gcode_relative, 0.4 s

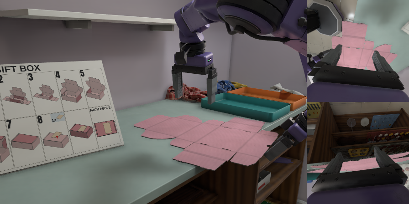R 345 -54 798, 61 9 -79, -14 99 0, 94. L 497 197 993, 2 -18 -98, 100 8 1, 94. Base. Camera 50 878 1166, 64 -73 -23, -75 -67 2

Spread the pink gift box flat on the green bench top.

T1 G91 G1 X6.8 Y-0.3 Z20.1
